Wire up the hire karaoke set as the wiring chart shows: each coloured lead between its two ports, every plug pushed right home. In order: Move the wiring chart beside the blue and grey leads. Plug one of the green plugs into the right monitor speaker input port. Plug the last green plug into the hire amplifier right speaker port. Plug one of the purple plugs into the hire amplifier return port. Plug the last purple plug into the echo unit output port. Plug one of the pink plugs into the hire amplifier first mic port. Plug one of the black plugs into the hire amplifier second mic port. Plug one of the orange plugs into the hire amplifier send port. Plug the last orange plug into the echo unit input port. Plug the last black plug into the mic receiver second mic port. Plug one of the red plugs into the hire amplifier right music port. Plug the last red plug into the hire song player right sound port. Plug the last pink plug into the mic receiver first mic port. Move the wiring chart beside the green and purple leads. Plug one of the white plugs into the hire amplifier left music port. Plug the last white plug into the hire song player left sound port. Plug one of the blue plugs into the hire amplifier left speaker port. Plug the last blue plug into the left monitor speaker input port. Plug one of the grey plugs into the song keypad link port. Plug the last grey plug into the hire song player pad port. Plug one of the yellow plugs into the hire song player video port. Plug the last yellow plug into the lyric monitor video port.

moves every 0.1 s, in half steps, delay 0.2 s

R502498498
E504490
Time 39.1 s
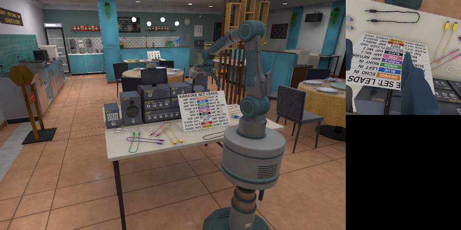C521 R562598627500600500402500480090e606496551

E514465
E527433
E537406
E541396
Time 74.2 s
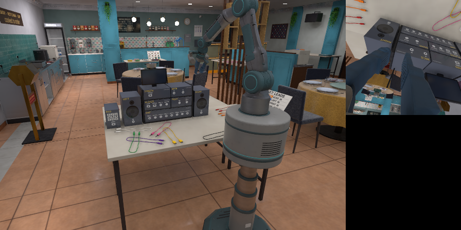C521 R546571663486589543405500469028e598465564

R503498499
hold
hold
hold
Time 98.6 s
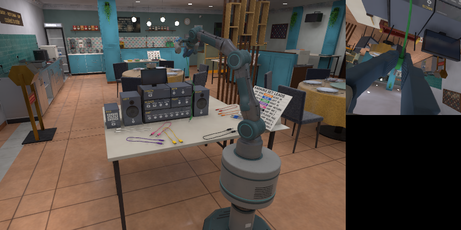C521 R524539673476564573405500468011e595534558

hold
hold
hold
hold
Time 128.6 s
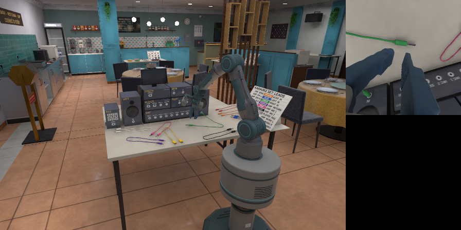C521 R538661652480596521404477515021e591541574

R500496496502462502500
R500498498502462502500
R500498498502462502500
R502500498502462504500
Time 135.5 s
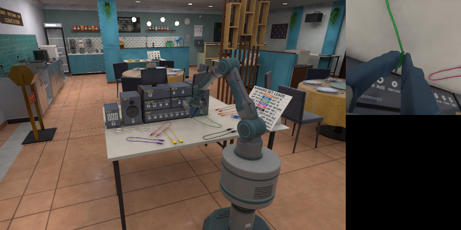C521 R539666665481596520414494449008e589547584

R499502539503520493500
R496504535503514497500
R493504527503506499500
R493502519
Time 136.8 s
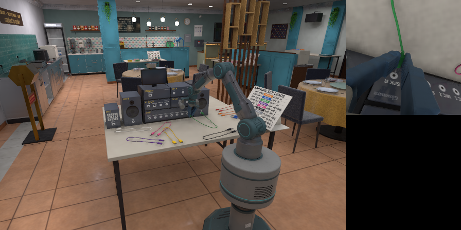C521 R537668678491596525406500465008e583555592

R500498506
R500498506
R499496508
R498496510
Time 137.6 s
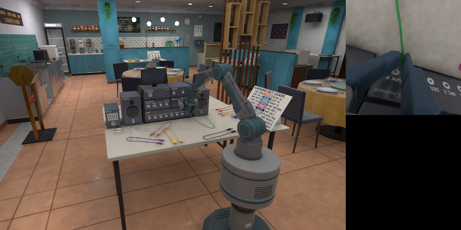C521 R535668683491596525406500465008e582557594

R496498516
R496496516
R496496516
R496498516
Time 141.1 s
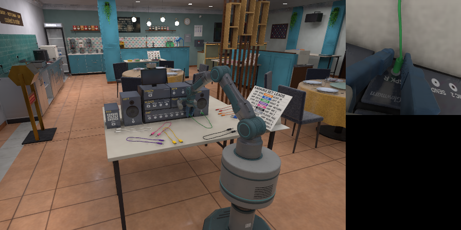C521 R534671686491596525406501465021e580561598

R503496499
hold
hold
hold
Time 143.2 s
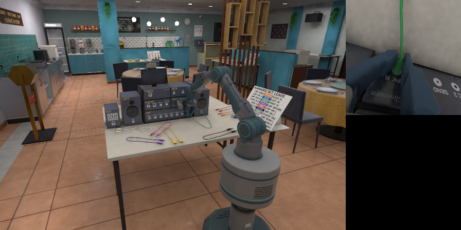C521 R534671687491596525406501466013e580562599

R500494500
R499494504
R500494506
R498494510
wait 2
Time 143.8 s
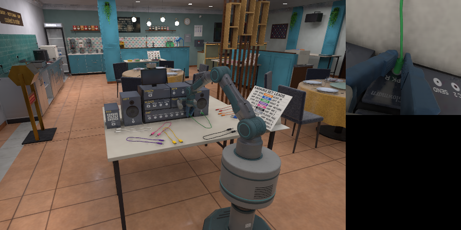C521 R534671687492597525406501466013e580562599

hold
R500494506
R500494504
R500496500
R501496498
R501496496
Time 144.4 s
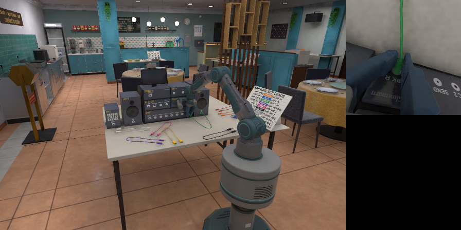C521 R534671687492597525406501466013e580562599

hold
hold
R501496496502500501514
R501496496502500501508
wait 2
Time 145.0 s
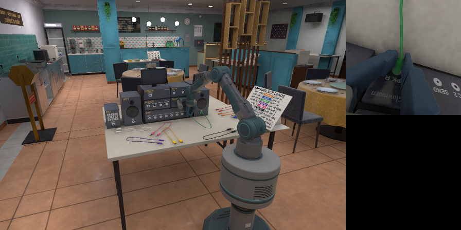C521 R534671688492596525406501466013e580562598

hold
R503496499
hold
R503498499
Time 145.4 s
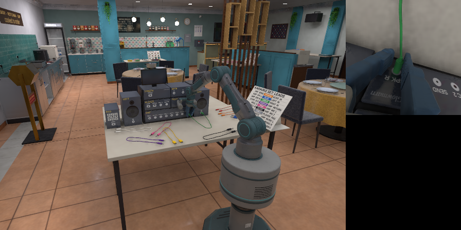C521 R534671687491596526406501466021e580561598

R501494496
R502488494
R503480491
R505470487
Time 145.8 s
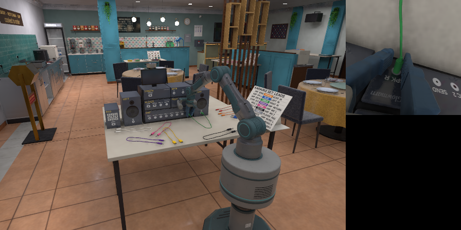C521 R534671687491596526406501466021e580561598

R505472487
R503484492
hold
hold
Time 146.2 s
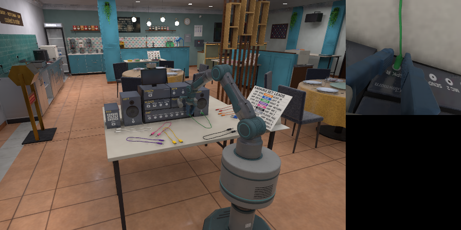C521 R534666685491596526406501466021e581558595

hold
R504486482
R508476467
R512466449500498500500
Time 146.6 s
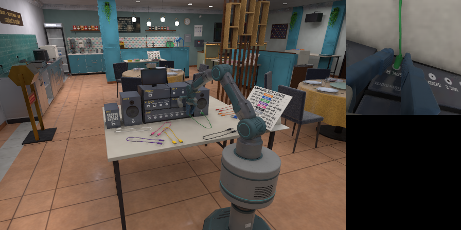C521 R534666685491596526406501466021e581558595

R514462439
R509464437497492501500
R502468443496484500500
R493476452496476500500
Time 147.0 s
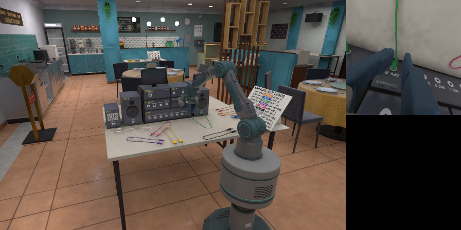C521 R536660676491596526406501465021e584551588

R485482459496470500500
R480486463494466499500
R478486467494464499500
R477486466496462499500
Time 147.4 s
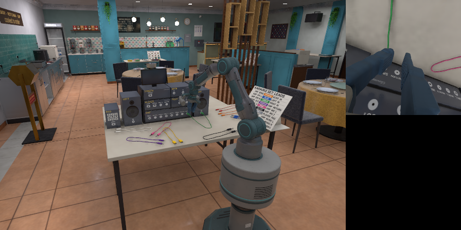C521 R535655665487597522413499450021e587546581

R481486463494462501500
R482488460494464500500
R482488462494464500500
R483488462494464500500
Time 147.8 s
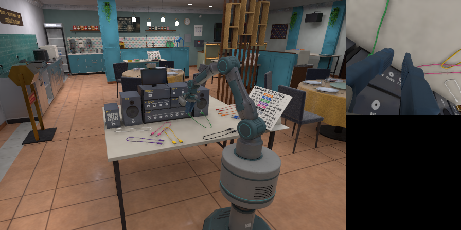C521 R530653658483597514430498429021e586545579

R483486465494464499500
R484488465493464500500
R481490464493462500500
R480490465494462501500
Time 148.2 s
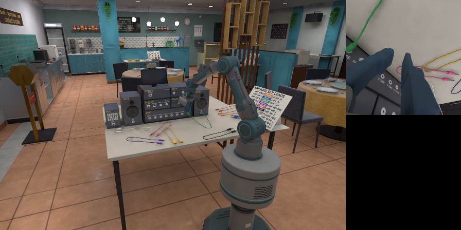C521 R525651651481598506451495413021e586544577

R479488465496464500493
R479486465496464499500
R480486464494464500500
R482488463494464501500
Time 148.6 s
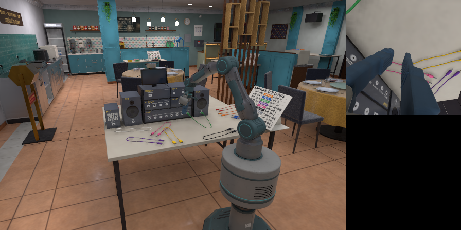C521 R521649644481598496476492403021e584544577

R483490464494464501500
R483490465496464500500
R482492464496464498500
R480496465494462498500
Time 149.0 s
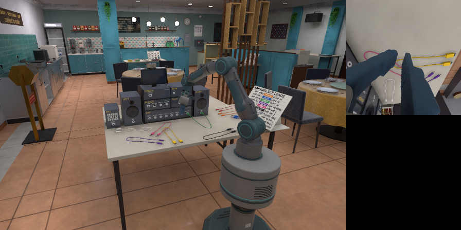C521 R517647636483598488503488401014e582545576

R478500467494462497500
R478502467496464497500
R477500467496464499500
R477502467496464499500
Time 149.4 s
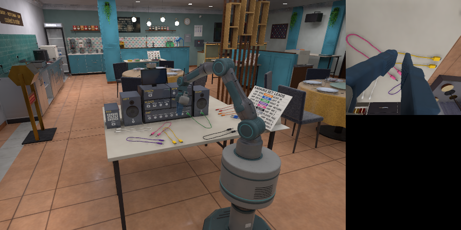C521 R512647629489597481529485406014e577547576

R478504470496464499500
R477504469496464498500
R478502470497462498500
R479502470497462498500
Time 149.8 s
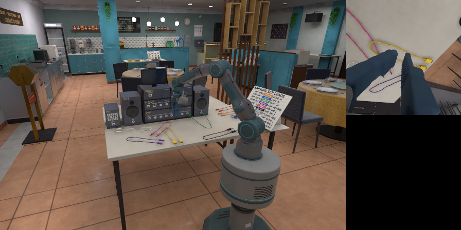C521 R506648623496597476553482417014e572550576

R478502469497464498500
R479502469497464497500
R481500468496464499500
R480502469496464498500
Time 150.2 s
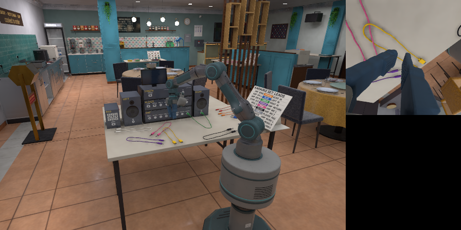C521 R501649617505596474573479435014e566553576

R478500469496464498500
R477502470496464498500
R477502469496464498500
R478502471496464497500
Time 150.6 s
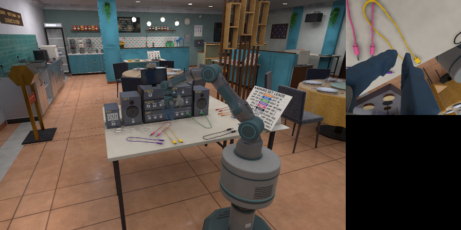C521 R496650610513596474587476457014e560556574

R481500471497462499500
R482502473497462499500
R484504471499464496500
R484508473499464496500
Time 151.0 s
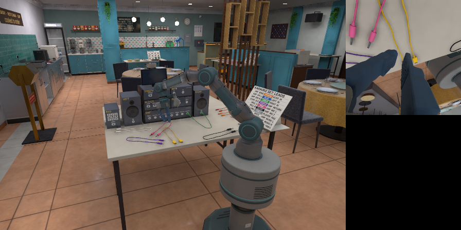C521 R491651605522595476595474483014e554560572

R488506475499464496500
R490508479502464496500
R490508478502464494500
R491508478502464494500
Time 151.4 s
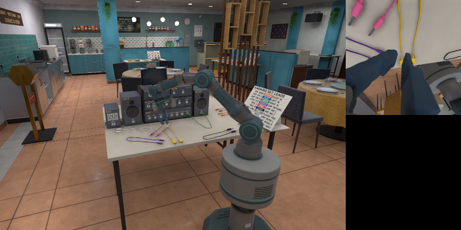C521 R488652599530594482595471509014e548563568

R493508475503464494500
R492508476503464496500
R491510477501462496500
R492512479502462494500
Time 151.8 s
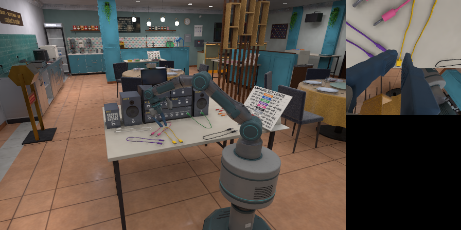C521 R485655595538592493588467533014e544565564

R492510477502464494500
R491508476503464495500
R492508477503464495500
R490508478500464496500
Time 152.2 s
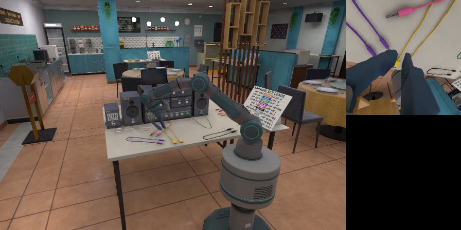C521 R483657590542591504574463556014e541567558

R492508477501466496500
R497504485501478498500
hold
hold
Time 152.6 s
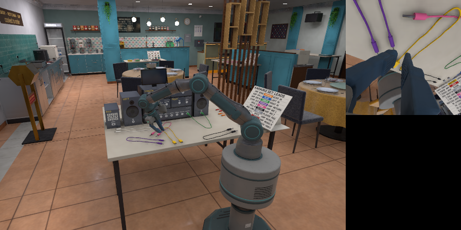C521 R480660586543589516556460573014e539567553

R501498499
hold
hold
hold
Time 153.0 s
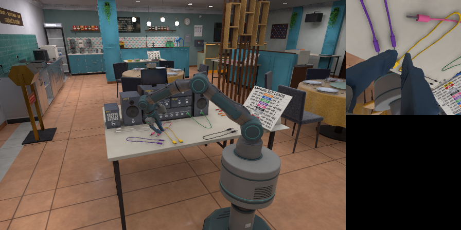C521 R480660585542589518553460574014e539567552

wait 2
R500502489500484497500
R494508480501470496500
R491512476503464494500
R492512481503468495500
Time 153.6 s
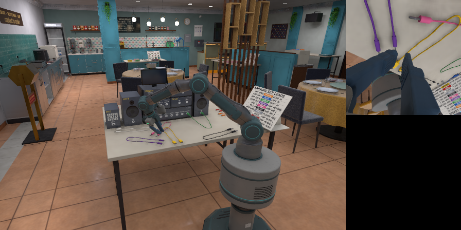C521 R480661584542588521547459578014e539567551

R496518488502474496500
R499522496501480497500
R502524503
R504520507500496500500
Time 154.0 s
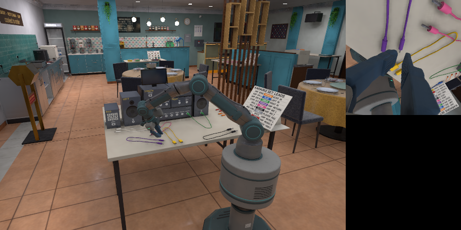C521 R478665581539587531528456586014e538567546

R506512506
hold
hold
hold
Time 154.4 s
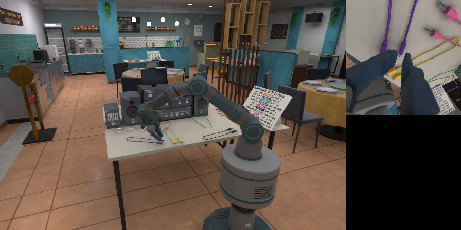C521 R478669582539586532525456586014e537568546

hold
R503504501
R505510504
R505518509
R503522510501500502500
R506522511
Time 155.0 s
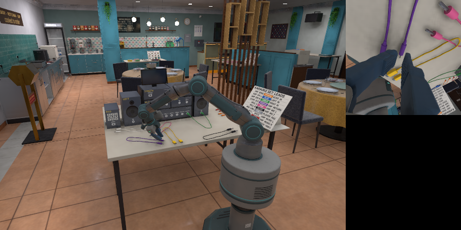C521 R478670582539586532525456586014e536569547

R506518511
R506514508
R505510504500500500497
R503504501
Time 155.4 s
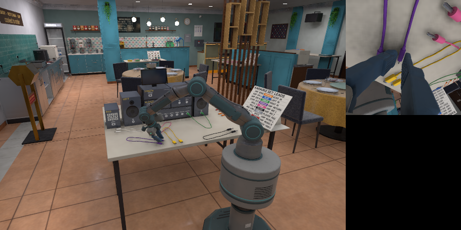C521 R479675585538587533525456586014e535570548

R502502499
R502504499
R502504499
hold
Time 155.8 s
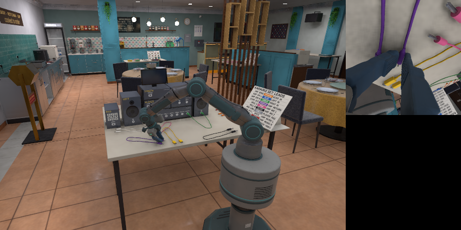C521 R479677585538587532525456586011e535571549

R503504501500500500489
hold
R502502499
hold
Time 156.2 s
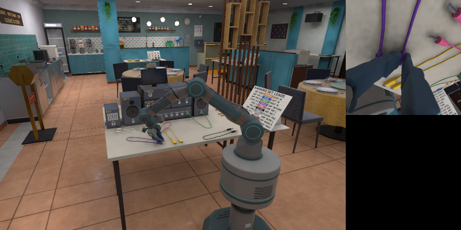C521 R479677585538587532525457586006e535572549

hold
hold
R504496498
R506486499
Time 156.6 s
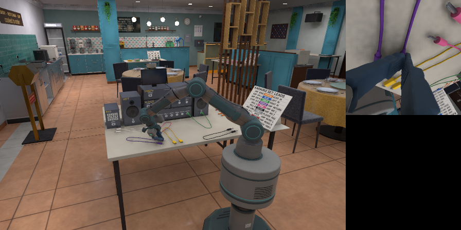C521 R479677586538587532526456586000e535572549

R504478500
R504474498
R501476497
R503480496
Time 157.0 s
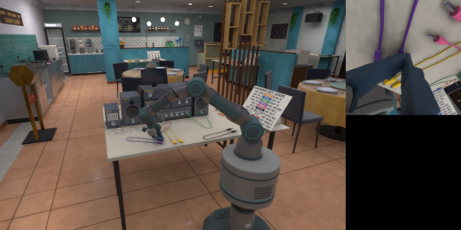C521 R479676585538587532525457586000e535571549

R504486498
hold
hold
hold
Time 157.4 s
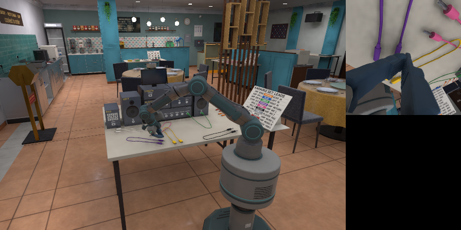C521 R479672585538587532525457586000e537569548

R496496475493506504514
R489494449487512505500
R486490437483514507500
R489490440482512505500
